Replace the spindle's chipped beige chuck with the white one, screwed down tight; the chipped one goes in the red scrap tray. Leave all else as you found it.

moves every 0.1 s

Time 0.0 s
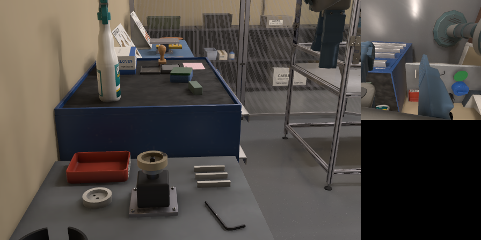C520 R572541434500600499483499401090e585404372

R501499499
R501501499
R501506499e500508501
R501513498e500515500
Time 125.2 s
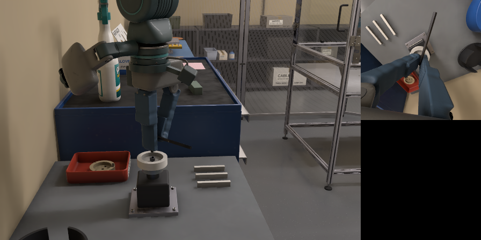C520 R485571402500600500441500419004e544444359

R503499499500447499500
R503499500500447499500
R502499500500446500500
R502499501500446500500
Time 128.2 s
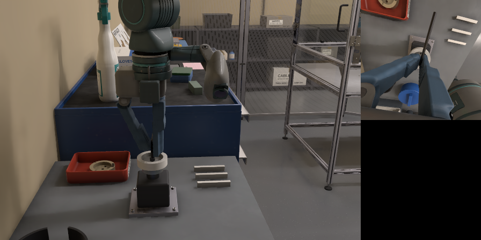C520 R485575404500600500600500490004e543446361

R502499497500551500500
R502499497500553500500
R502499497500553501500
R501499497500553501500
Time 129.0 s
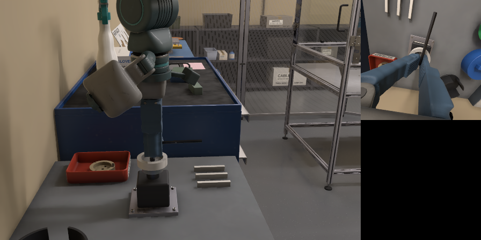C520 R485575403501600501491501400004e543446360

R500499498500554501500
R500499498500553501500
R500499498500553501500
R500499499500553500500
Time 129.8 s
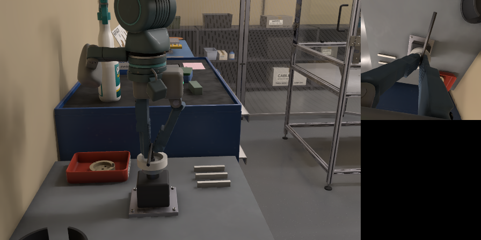C520 R484575403500600500401500511004e542446360

R500499500500554500500
R501499500500553500500
R501499500500553500500
R501499500500554500500
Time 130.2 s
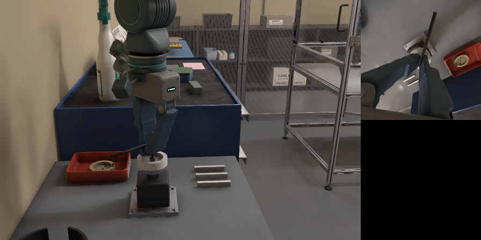C520 R484575403500600500438500578004e542447361

R502499500500554500500
R502499500500554500500
R502499500500552500500
R502499500500544500500
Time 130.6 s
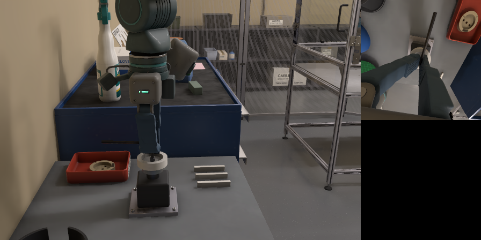C520 R484575404500600500512500599004e542447361

R502499500500534500500
R502499499500519500500
hold
hold
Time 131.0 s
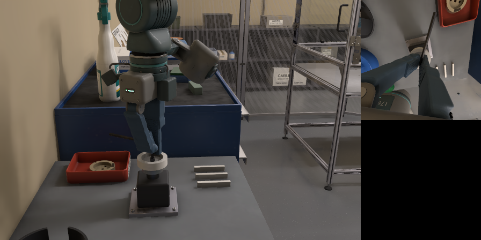C520 R484575404500600501543499590004e542447361

hold
R501495499500491500500
R500491498500480499500
R500490498500467499500
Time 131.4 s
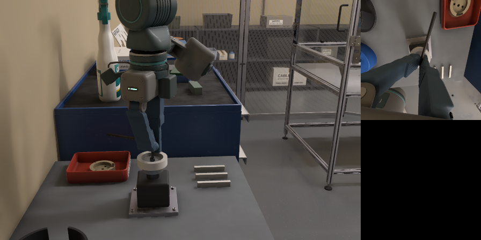C520 R484574404500600500530500595004e543446360

R499493498500456500500
R499496498500450500500
R500497498500447500500
R500498497500446500500
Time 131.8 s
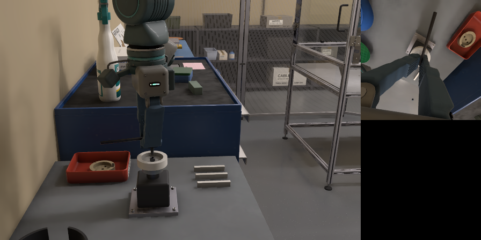C520 R484572403501600500460500592004e543446360

R501498497500446501500
R501498497500447501500
R502497497500447500500
R502498497500446500500
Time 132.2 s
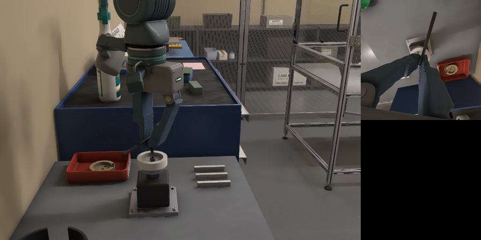C520 R484572403500600500407500536004e543445359

R502498497500446500500
R503498498500446500500
R503497498500446500500
R503497499500446500500
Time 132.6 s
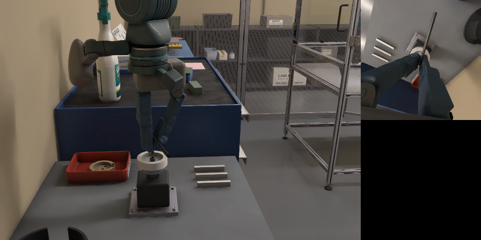C520 R485572402500600500409500458004e544444359

R503498499500446499500
R503499500500446499500
R502499500499447499500
R502499500499447499500
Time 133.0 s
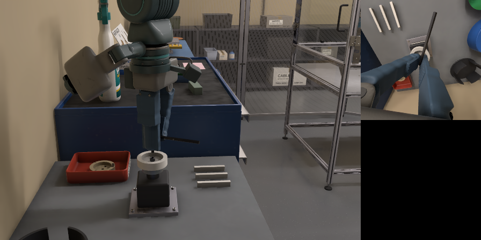C520 R485571402500600500467500406004e544444359

R502499500500446500500
R502499500500446500500
R502499500500446499500
R501499501500446499500
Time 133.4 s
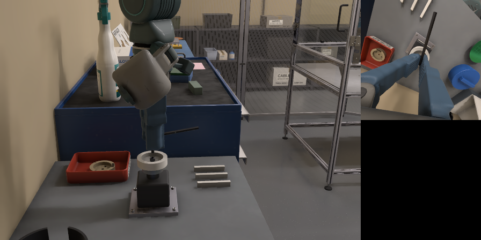C520 R486572403500600500545500411004e545444359

R500499501500447500500
R500499501500447500500
R500499500501447499500
R500500500501449499500
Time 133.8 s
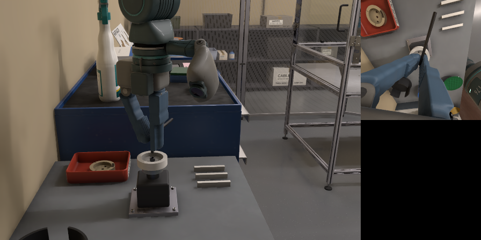C520 R486572404500600500595500469004e544445360

R500501500501455500500
R500503500500471500500
R501503499500487500500
R501502499501496500500
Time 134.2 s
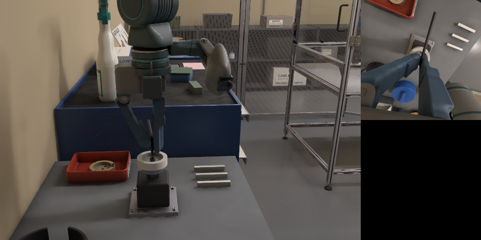C520 R485573404500600500599500514004e543446361

hold
R501498498500499500500
hold
hold
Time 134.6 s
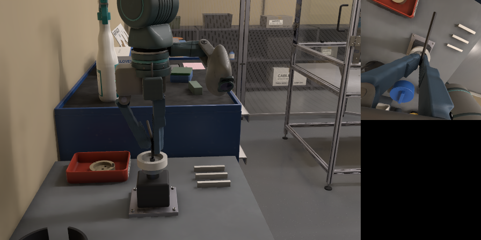C520 R485574404500600500599499516004e543446360

R501499500
hold
R501501499
R500502499
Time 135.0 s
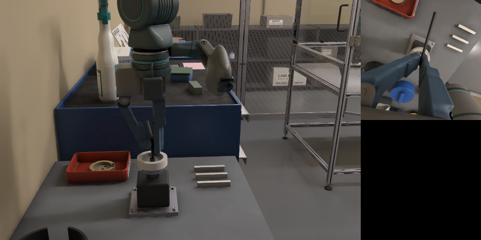C520 R485574404501600500599499516004e543446361

R500503499
R501502499
hold
hold
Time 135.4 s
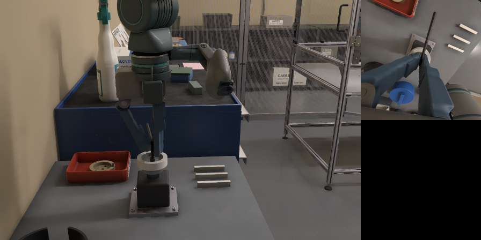C520 R485575404500600500599500516004e543447361

hold
R501499499500518500500
R502499498500538501500
R502499497501549501500
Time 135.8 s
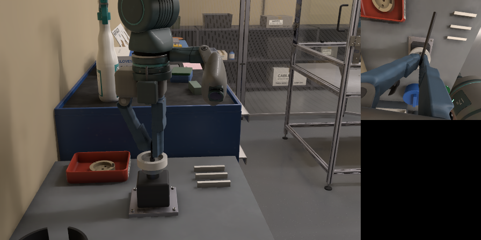C520 R486575404500600500598500480004e543446361

R502499497500553500500
R502499497499555500500
R502499497500556501500
R501499497500556501500
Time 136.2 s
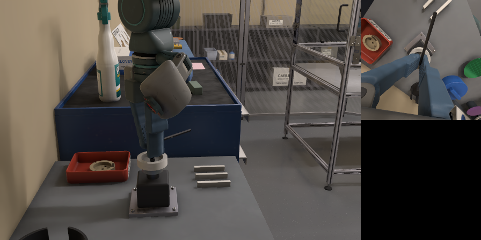C520 R486575403500600501552501415004e543446360

R501499497500556501500
R500499497500556501500
R500499497500555501500
R500499498500555501500
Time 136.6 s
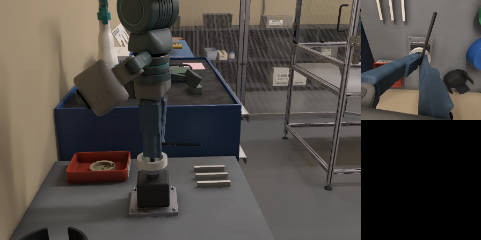C520 R485575402500600500473500404004e543446360

R500499498500556501500
R500499498500556500500
R499499498500556500500
R499499499500556501500
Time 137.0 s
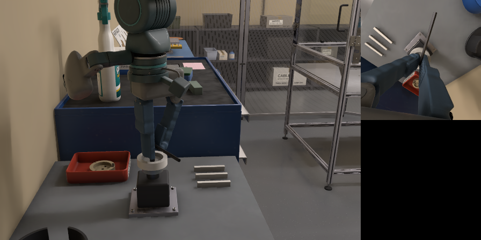C520 R484575402501600500411501455004e542446360

R500499499500556501500
R500499500500556501500
R500499500500554500500
R500499500500546500500
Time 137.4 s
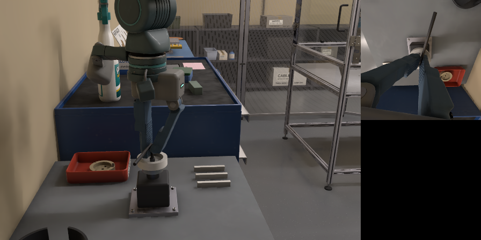C520 R484575403500600500406500533004e542447360

R500499500501537500500
R501499499501530500500
R501499499500526500500
R501499499499524500500
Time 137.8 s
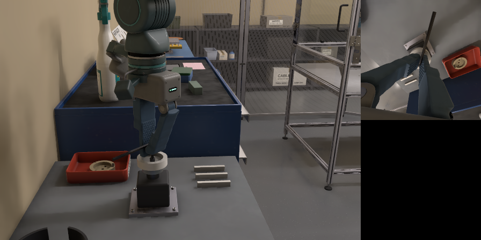C520 R484575403500600500428500570004e542447360

R501499499500524500500
R501499499500524500500
R501499499499524500500
R501499499499525501500
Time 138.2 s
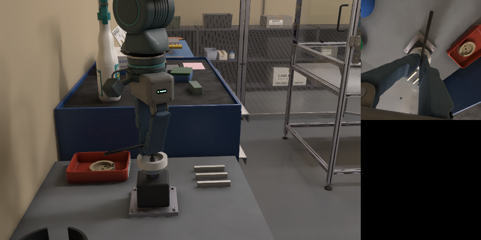C520 R484575404501600500457500590004e542447361

R501499499500525501500
R502498499500525500500
R502498499499525500500
R502498499499525501500
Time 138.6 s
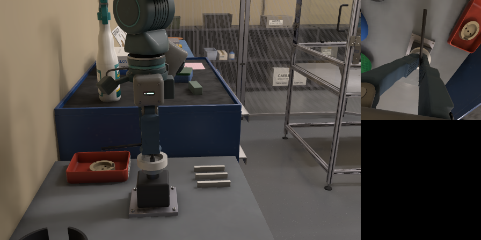C520 R484576404501600501491499600004e542447361

R502498499499524501500
R501498499499521501500
R501498499499517500500
R501497499500511500500
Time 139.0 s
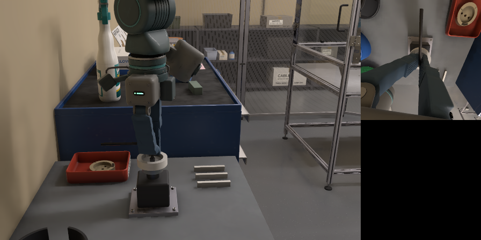C520 R484576404501600501516499599005e542447361

hold
hold
R501497498499496501500
R501497498499491501500
